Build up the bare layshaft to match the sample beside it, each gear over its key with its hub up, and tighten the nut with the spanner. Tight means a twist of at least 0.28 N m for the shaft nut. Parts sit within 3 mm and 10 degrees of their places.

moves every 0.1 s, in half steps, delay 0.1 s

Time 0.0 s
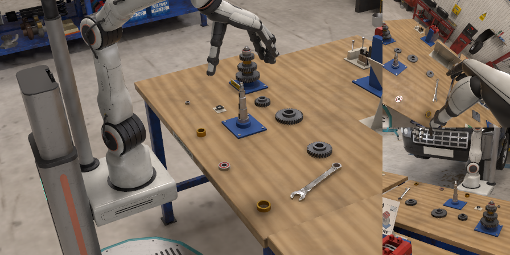C530 R518645577500600500592500540136t521485675i530648677m506649678r482650673l460647646e420628620

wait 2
Ri501500500m501500500r500485502l500497502
Ri503500500m502500500r501441491l502469509
Rm503500500r502417458l509424494
Ri502501500r503434425l510416453
Rr502472437l506450436
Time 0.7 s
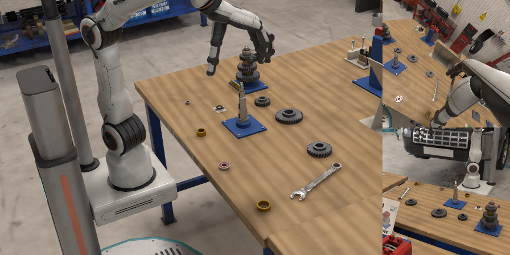C530 R518645577500600500592500540136t521485675i533648677m508649678r484570643l467583648e420628620

Rl501488454
Rr501500493l500502481
Ri501499500r500500497l501501494
R504508510t500506502i501494501m500494500l501501496
R513520524500498500500t500511501i500490500m500488500
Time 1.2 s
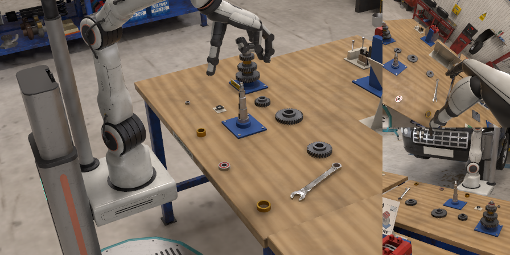C530 R518645577500600500592500540136t521484675i533644678m509649678r486557594l470555587e420628620

R521534543500496500500t500511501i500494499m500488500
R527546556500496500500t500504500i500496498m500495500
R534558569500496500500t500504500i500500499m500496500
R540566582500494497500m500498500
R544570589500494497500t500512501i500496501m500494500r500501497l500501497
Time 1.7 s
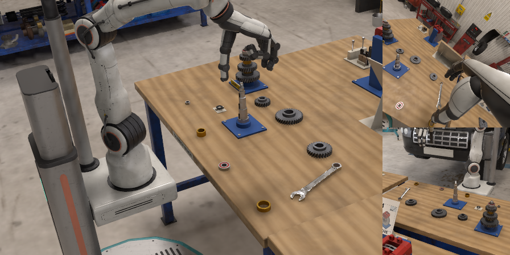C530 R526658591498600499590502543116t522497677i533635678m509635678r486557593l470555585e416628622

R542572591500494497500t500501500i500499500m500499500r500501500l501500500
R544574589502494496500m500501500l501500501
R544572587502494496500t500495499r500500502
R544574589503494497500
R542572588503494497500t500499500
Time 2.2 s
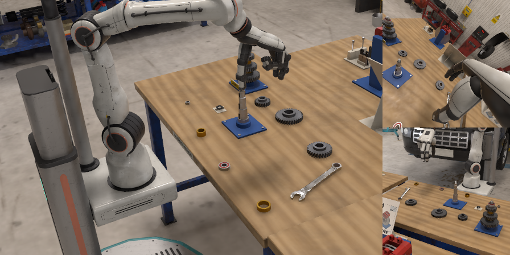C530 R538678616498600498587502548113t521499677i533634678m509634678r486557593l470556585e413628621

R544572587502494496500
R545574588502494496500
R542574588503492495500
R542574588505494496500
R544574589503494497500
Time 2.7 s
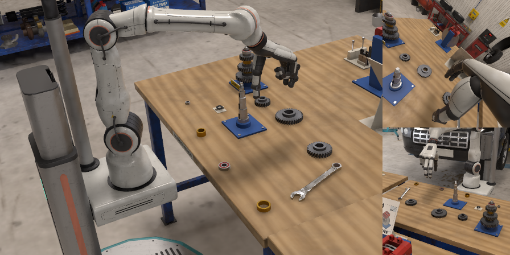C530 R550698639499600498584502554114t521499677i533634678m509634678r486557594l470556585e421628618

R545574591502494496500
R544572589502494496500
R542572591503494497500
R542574588505494496500
R541570584505494496500
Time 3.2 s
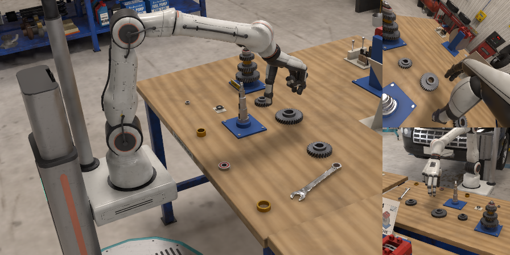C530 R563719664498600498581503559114t521499677i533634678m509634678r486557594l470556585e439629621

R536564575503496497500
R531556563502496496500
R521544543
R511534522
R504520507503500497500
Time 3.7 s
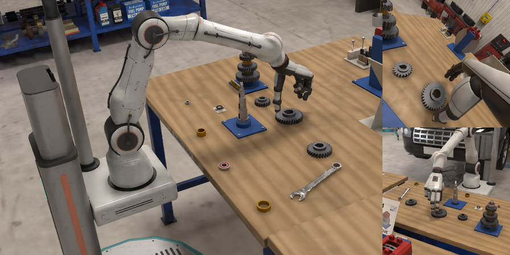C530 R571734681499600498578502562114t521499677i533634678m509634678r486557594l470556585e455634628

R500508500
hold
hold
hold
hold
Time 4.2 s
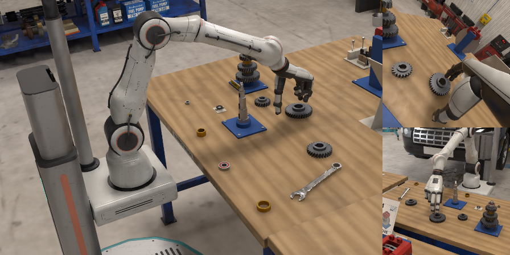C530 R572736681500600499578501562114t521499677i533634678m509634678r486557594l470556585e456635628

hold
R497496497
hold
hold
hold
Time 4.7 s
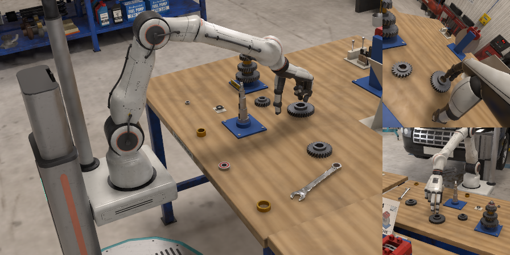C530 R571736681500600499578500562114t521499677i533634678m509634678r486557594l470556585e456635628

R509488511500502500500
R521476524500504500500
R533470535500506500500
R541472541500508500500
R544494544502510499500
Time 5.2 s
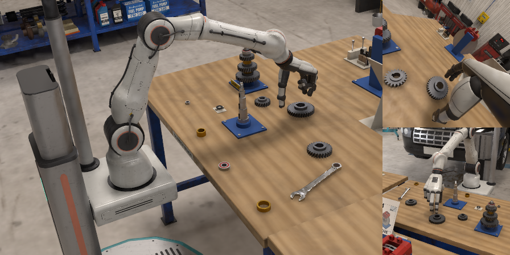C530 R577731687499600500581501559114t521499677i533634678m509634678r486557594l470556585e459636630

R537522539500508497500
R521546524500504497500
R505556506
R497552497
R496544495
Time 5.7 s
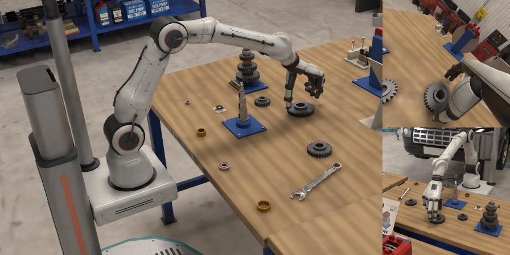C530 R584741694499600499583501555114t521499677i533634678m509634678r486557594l470556585e468642636

R497530497
R499520498
R499510498
hold
hold
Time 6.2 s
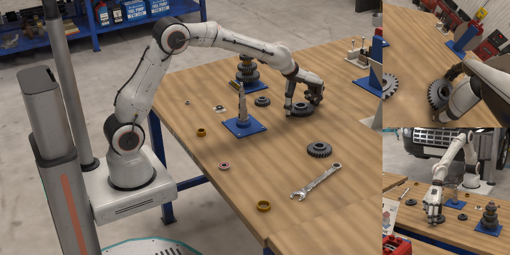C530 R584747693500600500583500555114t521499677i533634678m509634678r486557594l470556585e470643636

hold
Rt500504500i500495500m500495500
hold
Rt500504500i500495500m500495500
Rt500504500i500495500m500495500
Rt500499500i500495500m500495500
